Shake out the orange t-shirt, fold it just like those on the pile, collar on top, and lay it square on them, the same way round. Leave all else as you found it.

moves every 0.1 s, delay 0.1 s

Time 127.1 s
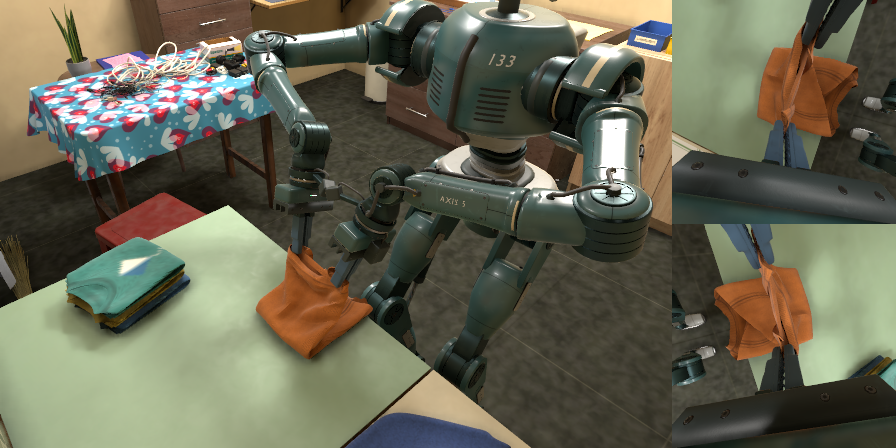C537 R483656430489591461427466441004e462590520 L501656408460591494568534565004e586594372

R500514500e500515500 L500514500e500515500
R500522500e500522500 L500522500e500522500
R500526500e500524500 L500526500e500524500
R500527500e500524500 L500527500e500524500
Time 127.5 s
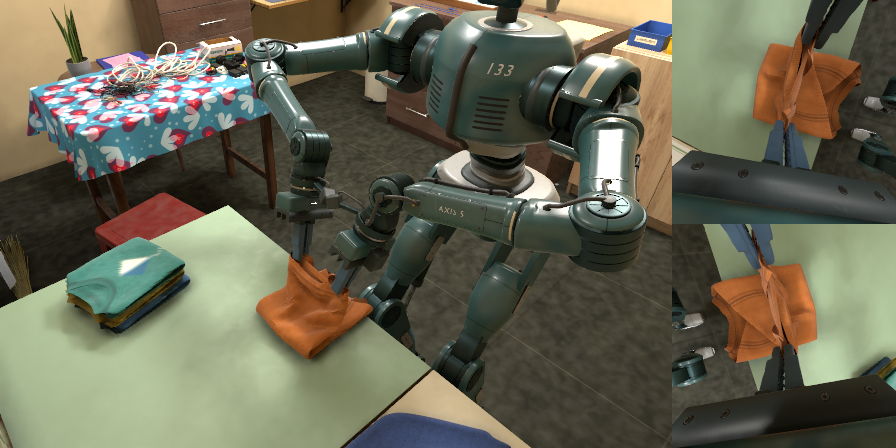C537 R483662430489592461427466440004e462596520 L501662409460591494568534565004e586599372

R500525500e500524500 L500525500e500524500
R500521500e500523500 L500521500e500523500
R500516500e500519501 L500515500e500519500
R500508500e500511501 L500508500e501510499
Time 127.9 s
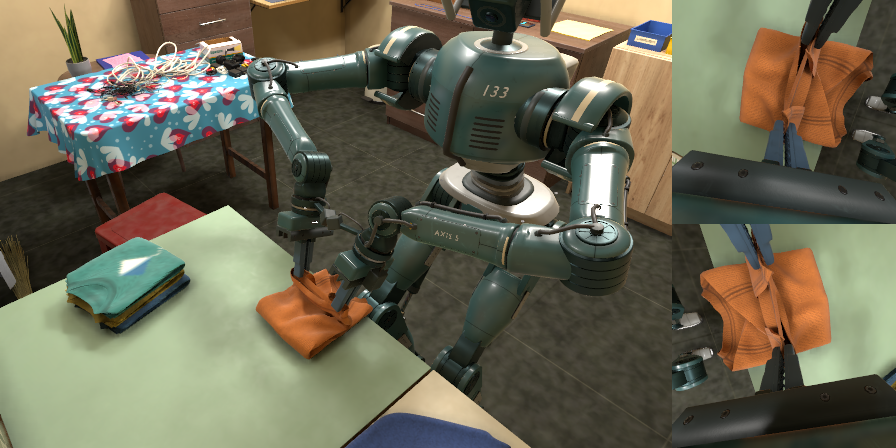C537 R483673430489591461427466440004e462606519 L501673409460591494568534565004e586610372

L500502500
hold
hold
hold
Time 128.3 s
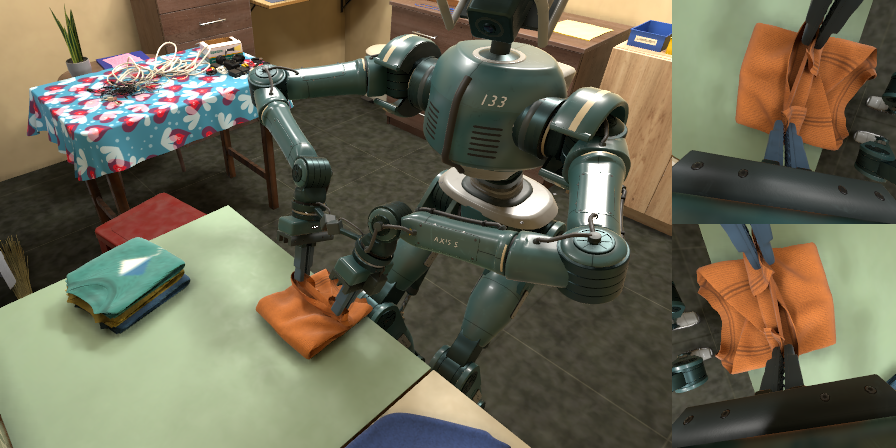C537 R483675430489591461427466441004e462609520 L501675409460591494568534565004e586612372

hold
R501501501499500501500 L502501501499500501500
R503502503498500503500 L503502503498500503500
R506504506496501504500 L506503505496499505500
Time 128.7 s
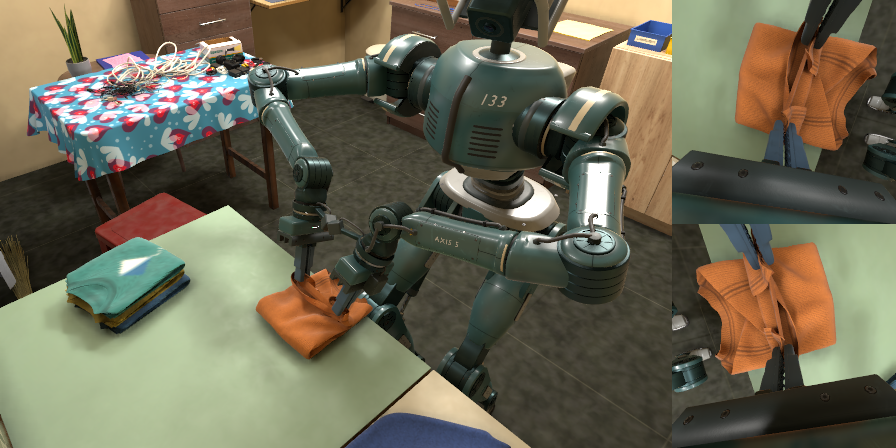C537 R483675430488591460428465441004e462609520 L501675409459591494568535565004e586612372

R508505507495501506500 L508504506495499506500
R510505508494501507500 L510505507494499506500
R511505508493501507500 L511506508493498507500
R510505508493501507500 L510506508493498507500
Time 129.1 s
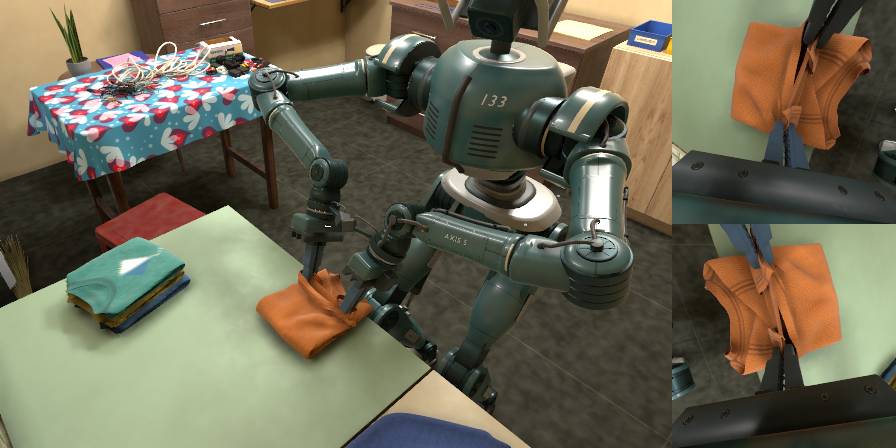C537 R487677433480586453430454445004e462612522 L505677412451586486563546562004e588615371

R509504508494501506500 L508505507494499507500
R506503506496501505500 L506503505496499505500
R504502504497501503500 L504501504497499503500
L503501502
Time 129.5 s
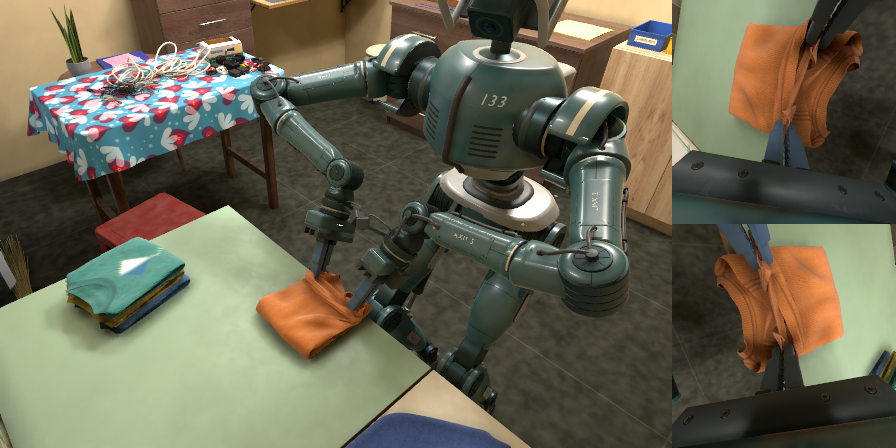C537 R491679436472580447434444450004e462616524 L509678415444580479557556560004e589619371

L501501501500500501490
R500500499500500501500
L500500500500500500500
hold
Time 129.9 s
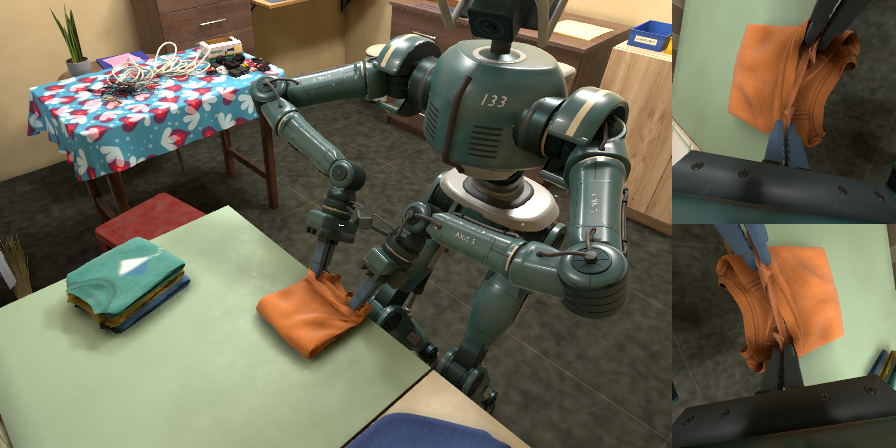C537 R491679436471579446434443451004e462617524 L509679415443579478557557560004e589620372

hold
R501502501 L501502500
R501505502 L502505500
R502506502 L502506501
R501505502500500500510 L502505501500500500510
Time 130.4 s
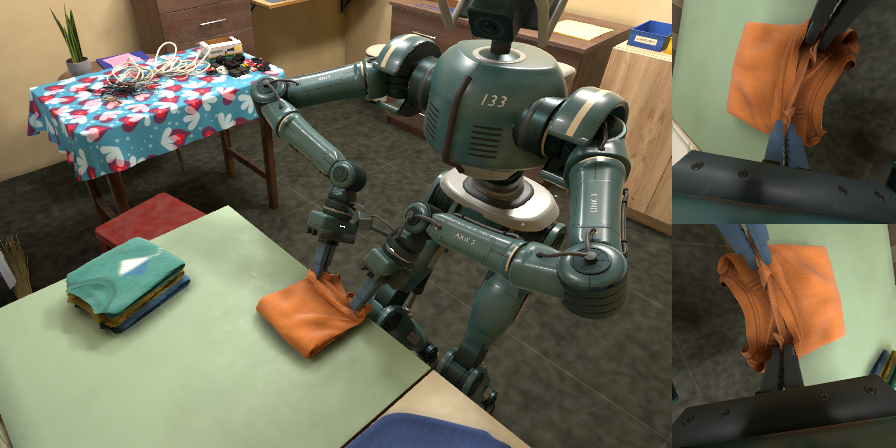C537 R491680437471579447434443451004e462618524 L509680415443580478557557559004e589620372

R500502500500500500509 L501502500500500500509
R499499499500500500518 L499499499500500500519
R498496498 L498496498
R498494498500500500510 L498494499500500500516
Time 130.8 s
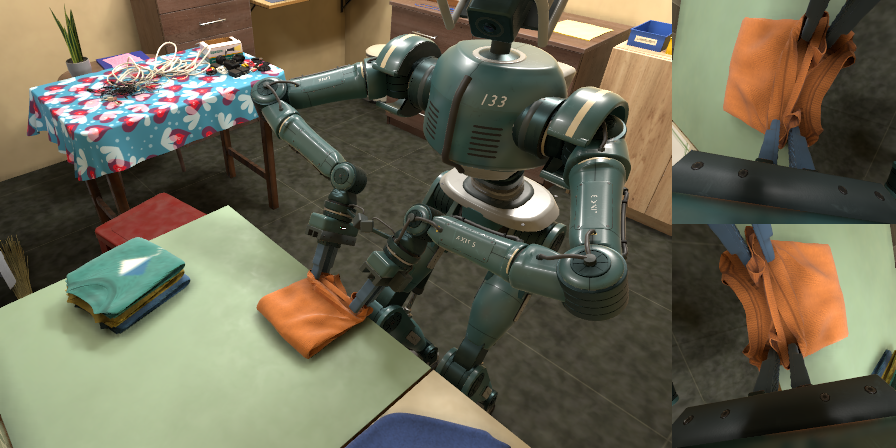C537 R491681437471579446434443451019e462618524 L510681415443580478557557560013e589621372

R500492500 L500492500
R503490503500500500503 L502490503500500500519
R505489505e499491500 L505489504
R506489505500500500503 L507489506500500500517
